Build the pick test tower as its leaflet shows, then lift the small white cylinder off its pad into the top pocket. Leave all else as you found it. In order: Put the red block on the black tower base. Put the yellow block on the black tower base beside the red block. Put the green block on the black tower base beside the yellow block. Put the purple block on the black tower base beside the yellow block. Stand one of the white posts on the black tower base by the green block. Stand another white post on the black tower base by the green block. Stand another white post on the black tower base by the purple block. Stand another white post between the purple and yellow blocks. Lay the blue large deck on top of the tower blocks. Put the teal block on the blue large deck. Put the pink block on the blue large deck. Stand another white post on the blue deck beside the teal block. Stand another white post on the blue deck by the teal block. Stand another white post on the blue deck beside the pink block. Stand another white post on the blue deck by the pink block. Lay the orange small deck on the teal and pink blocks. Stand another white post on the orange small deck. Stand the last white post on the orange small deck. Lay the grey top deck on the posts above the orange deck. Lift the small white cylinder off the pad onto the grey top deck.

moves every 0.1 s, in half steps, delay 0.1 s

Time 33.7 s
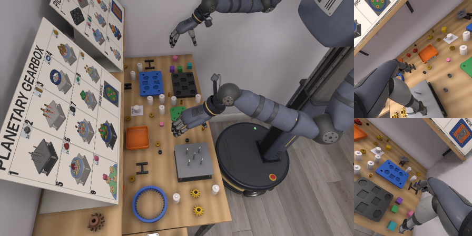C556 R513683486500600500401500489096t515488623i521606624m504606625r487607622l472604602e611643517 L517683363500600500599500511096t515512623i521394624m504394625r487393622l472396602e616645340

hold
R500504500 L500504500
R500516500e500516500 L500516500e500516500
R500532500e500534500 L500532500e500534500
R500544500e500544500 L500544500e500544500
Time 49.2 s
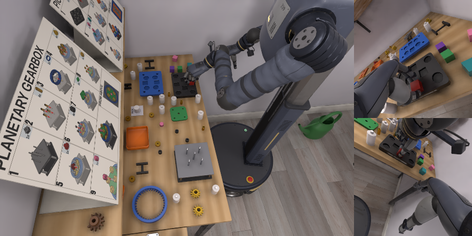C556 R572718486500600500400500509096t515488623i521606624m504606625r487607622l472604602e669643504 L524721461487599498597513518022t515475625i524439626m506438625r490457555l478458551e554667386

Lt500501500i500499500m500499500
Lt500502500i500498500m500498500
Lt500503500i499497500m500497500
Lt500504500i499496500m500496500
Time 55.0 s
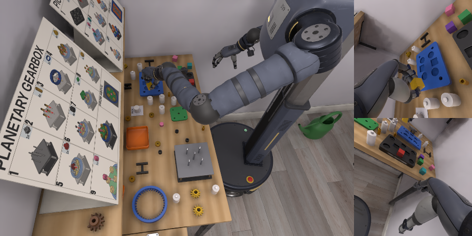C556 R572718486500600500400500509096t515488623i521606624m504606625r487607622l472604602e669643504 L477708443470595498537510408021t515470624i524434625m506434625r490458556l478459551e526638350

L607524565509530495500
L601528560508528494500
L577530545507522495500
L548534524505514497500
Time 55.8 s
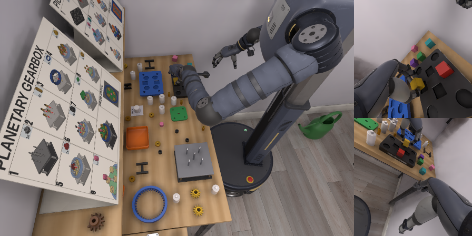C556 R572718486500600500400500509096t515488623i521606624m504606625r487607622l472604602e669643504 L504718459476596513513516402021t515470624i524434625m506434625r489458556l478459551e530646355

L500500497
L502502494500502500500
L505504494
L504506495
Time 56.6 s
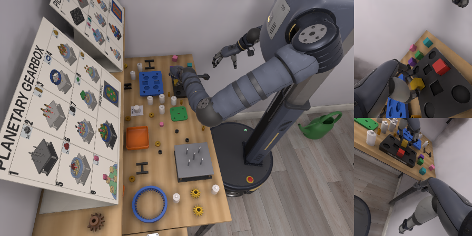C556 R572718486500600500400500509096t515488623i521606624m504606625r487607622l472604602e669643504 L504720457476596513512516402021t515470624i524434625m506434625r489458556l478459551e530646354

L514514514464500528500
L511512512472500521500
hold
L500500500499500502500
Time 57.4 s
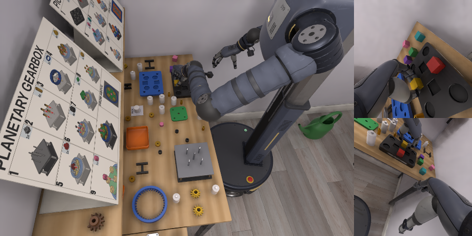C556 R572718486500600500400500509096t515488623i521606624m504606625r487607622l472604602e669643504 L506721458463593496511500401021t515471624i523434625m506434625r490457556l478458551e531648361

hold
L502498501
hold
hold
hold
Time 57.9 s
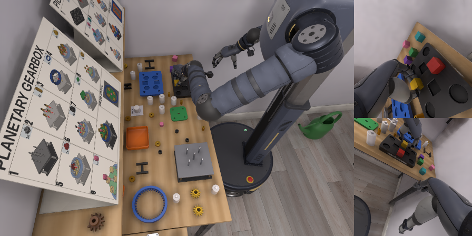C556 R572718486500600500400500509096t515488623i521606624m504606625r487607622l472604602e669643504 L506721458463593496511500401021t515471624i523434625m506434625r490457556l478458551e531648361

Lt501492498i500504499m500504499
Lt500499500i500499500m500501500
L500498500t500501500i500498500m500498500
Lt500502500i500497500m500497500
Lt500503500i500496500m500496500
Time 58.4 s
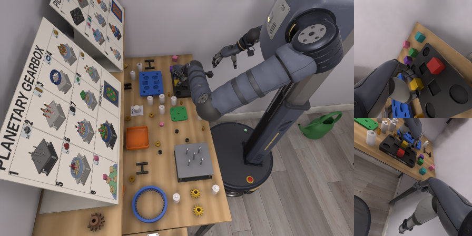C556 R572718486500600500400500509096t515488623i521606624m504606625r487607622l472604602e669643504 L506721458463593496511500401025t515473625i523432625m506433625r490457556l478458551e530648361

Lt500509500i500493500m500493500r500501502l500501501
Lt500508500i500495500m500495500r501504503l501503503
Lt500505500r500501505l501502506
Lm500499500r500501504l501501504
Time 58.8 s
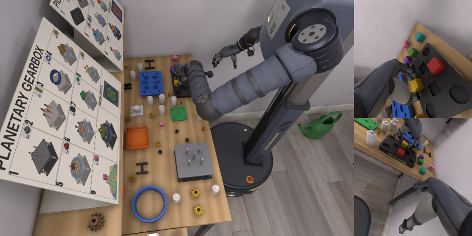C556 R572718486500600500400500509096t515488623i521606624m504606625r487607622l472604602e669643504 L506721458463593496511500401039t515480625i523426625m506426625r490460558l478460553e531648361

Lr500498505l500500502
Lr500501505l500500502
hold
hold
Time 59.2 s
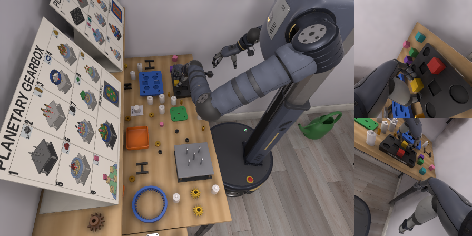C556 R572718486500600500400500509096t515488623i521606624m504606625r487607622l472604602e669643504 L506721458463593496511500401040t515481625i523426625m506426625r490459564l478460557e530648361

L498498499r500500501l500500502
L500490500
L502474501l501500501
L503462518500500497500l501500501
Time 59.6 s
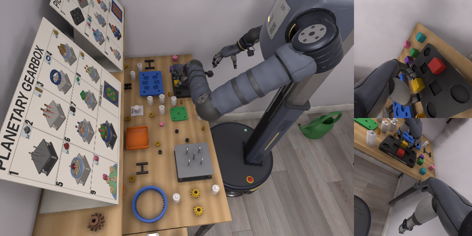C556 R572718486500600500400500509096t515488623i521606624m504606625r487607622l472604602e669643504 L506718458463593496511500401040t515481625i523426625m506426625r490460566l478460559e530647361

L504454545501500493500
L509464574502502488500l500501501
L511486594501502486500
L509508600503500484500
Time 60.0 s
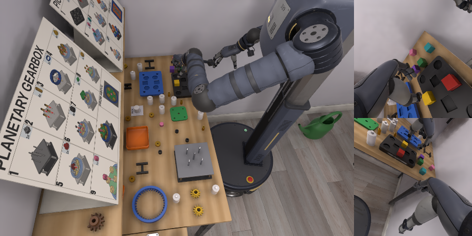C556 R572718486500600500400500509096t515488623i521606624m504606625r487607622l472604602e669643504 L508712472470595497510500401040t515481625i523426625m506426625r490460566l479461560e527644373

L505522592501500486500
L505528569502502488500e526516576
L507530542501502493500e530524548
L505524519501500496500e524520525
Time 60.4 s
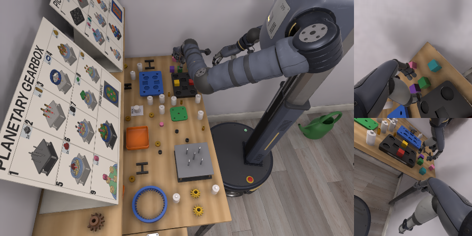C556 R572718486500600500400500509096t515488623i521606624m504606625r487607622l472604602e669643504 L509718488479598497509499400040t515481625i523426625m506426625r490460566l478461560e531647389

hold
hold
hold
L500502500
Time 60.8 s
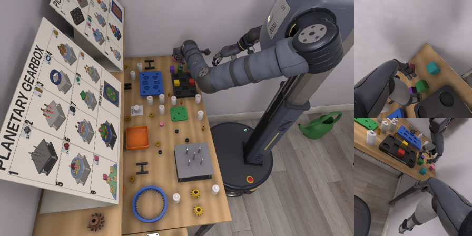C556 R572718486500600500400500509096t515488623i521606624m504606625r487607622l472604602e669643504 L510719489480598498510500400040t515481625i523426625m506426625r490460566l478461560e532648391

hold
hold
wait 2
L500500497
hold
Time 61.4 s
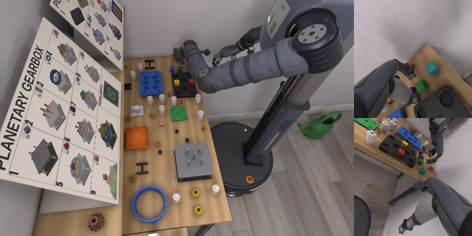C556 R572718486500600500400500509096t515488623i521606624m504606625r487607622l472604602e669643504 L510719489480598498510500400040t515481625i523426625m506426625r490460566l478461560e533648391

hold
hold
L502514501t500494500i501504500m500505500
L502526501500502500500
L502526501t500494499i500504500m500505500
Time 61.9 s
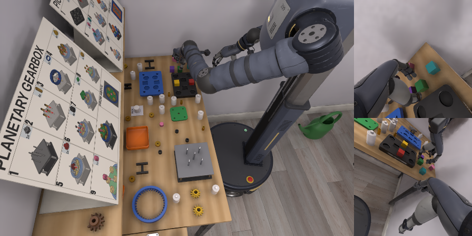C556 R572718486500600500400500509096t515488623i521606624m504606625r487607622l472604602e669643504 L510720489480598498510500400038t515480625i523426625m506427625r490460566l478461560e533648391

L500518500t500495500i500504500m500505500
L502510501t500495500i500504500m500505500
Li500504500m500505500
Lt500501500i500504500m501500500
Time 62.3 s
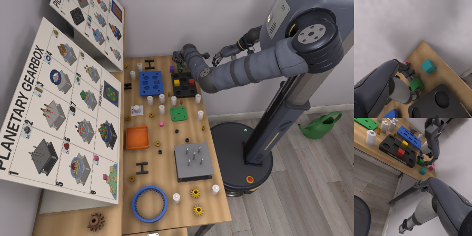C556 R572718486500600500400500509096t515488623i521606624m504606625r487607622l472604602e669643504 L510724489480598498509500400024t515473625i524433625m506434625r490460566l478461560e535650392

Li500502500
Lt501492498m500503499l501500499
L500496497t502484496i499504499m499507498r500500497l501500497
L498476493t502480494i499506498m499509497
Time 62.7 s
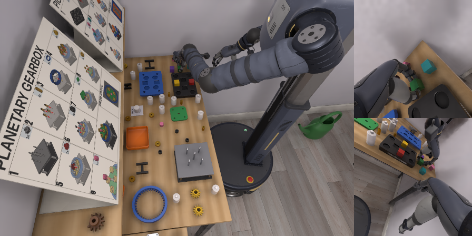C556 R572718486500600500400500509096t515488623i521606624m504606625r487607622l472604602e669643504 L510724489480598498509500400024t515473625i524434625m507434625r490460566l479461560e535650392

L497454485503500500500i499508498r500500497l501500497
L504442454507500495500t501483495m500509496r500500497l501500497
L511442421509498492500
L512458396513496487500r500500497l500500498
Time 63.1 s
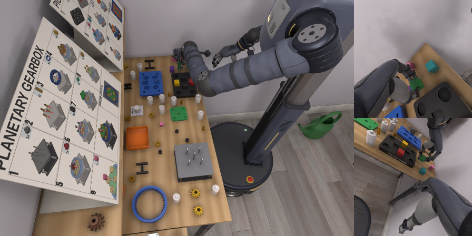C556 R572718486500600500400500509096t515488623i521606624m504606625r487607622l472604602e669643504 L510715482481598501509503400021t515470624i524434625m506434625r490460562l479461555e530648377

L516478386516498487500r500500497l500500498e501494366
L516502386516498487500e511492372
L515520396513498487500m499509497r500499498l500499498e519492392
L510534428509498489500e519496430
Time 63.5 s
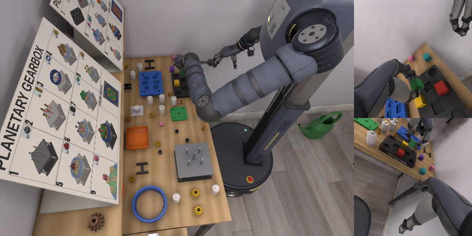C556 R572718485500600500400500509096t515488623i521606624m504606625r487607622l472604602e669643504 L514711459490599512512513402021t515471624i524434625m507434625r490460559l479461553e532647351

L505534460505498494500e514500467
L503522484r499499499l500499499
hold
hold
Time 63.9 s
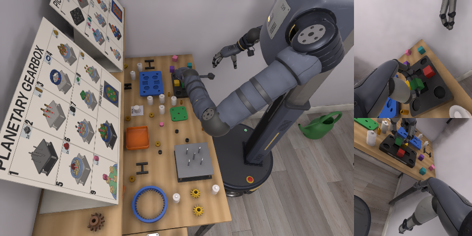C556 R572717486500600500400500509096t515488623i521606624m504606625r487607622l472604602e669643504 L515717451493599515513516402021t515471624i524434625m506434625r490459558l479460552e534647346

Lr500499499l500499499
L500500500
L501504498502504501500
L503508497502506501500
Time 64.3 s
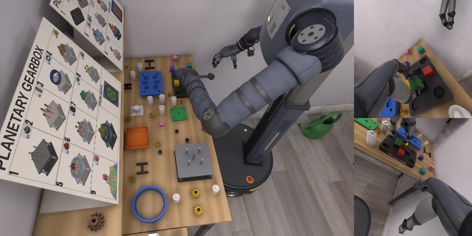C556 R572718486500600500400500509096t515488623i521606624m504606625r487607622l472604602e669643504 L515717451493599515512516402021t515471624i524434625m506434625r490458556l478458551e534647346

L503510497
L501512498
L497510495
L494506492497500503500t500484495i498509497r500499499
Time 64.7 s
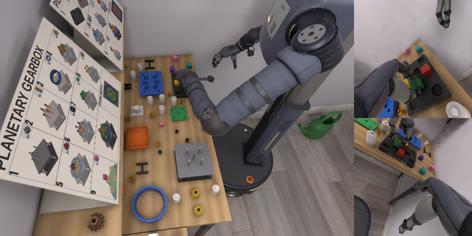C556 R572718486500600500400500509096t515488623i521606624m504606625r487607622l472604602e669643504 L515719451493599516511516402021t515471624i524434625m506434625r490458556l478458551e534647347

L503510500480502515500
L512516507463500526500
L508514506472498521500
hold
